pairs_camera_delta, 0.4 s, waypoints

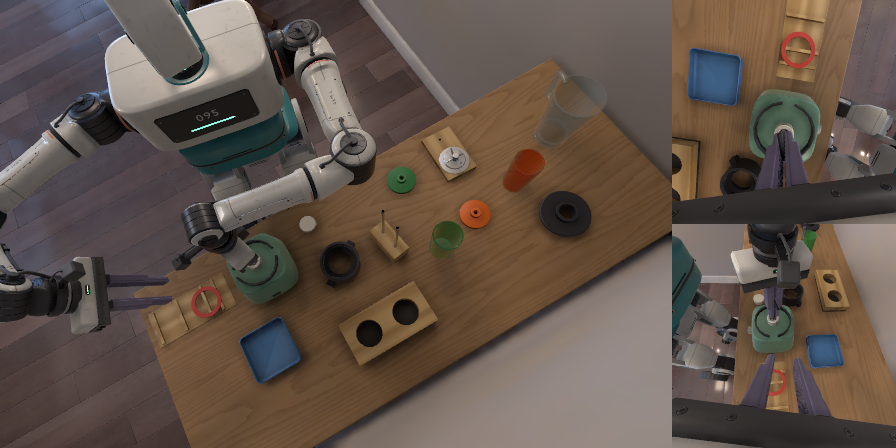R -362 139 843, 61 8 79, 30 90 -33, 30. L -207 81 956, 11 31 94, -73 -62 29, 4. Base. Camera 1067, -11 -31 -95

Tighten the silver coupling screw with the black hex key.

R: position x=+0 y=+0 z=+0 rotation rx=+0.5 ry=+0.4 rz=-0.3 | L: rotation rx=+0.4 ry=+1.1 rz=+3.5 grip=-4 | base forward=+0 left=+0 turn_left=+0.0
